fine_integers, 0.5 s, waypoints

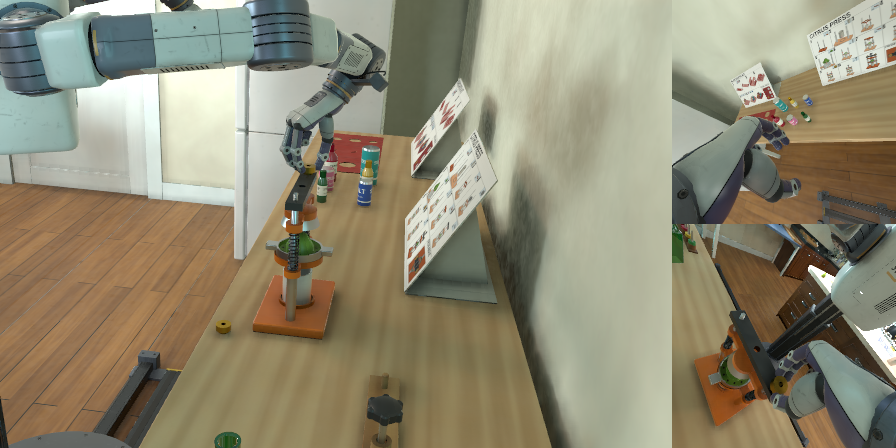R 523 -171 273, -1 0 -100, -100 -3 1, 23, tips 15 26 125, 24 64 126, 6 65 125, -10 40 66, -21 39 60. L 471 328 383, 0 0 -100, -100 0 0, 52, tips 15 -13 124, 24 -80 125, 7 -80 125, -10 -40 66, -21 -39 60. Base. Camera 34 -1243 636, 43 82 -38, 90 -44 7
52271,-17148,27323,22484,-21830,-84,2335,1472,2618,12471,2367,6391,12566,618,6516,12481,-958,4042,6553,-2139,3927,5963,47078,32830,38264,-22153,22189,-4,5227,1473,-1278,12444,2380,-7996,12538,656,-8014,12526,-974,-4016,6570,-2100,-3865,5987,0,0,0

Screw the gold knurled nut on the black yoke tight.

52268,-17161,27269,10776,-29442,-49,414,1677,5055,11652,2149,5042,12170,622,5433,12086,-958,4042,6253,-2139,3927,5663,47067,32817,38273,-22151,22188,-2,5254,1471,-1294,12445,2425,-7988,12537,653,-8020,12522,-979,-4013,6554,-2070,-3859,5995,0,9,-2
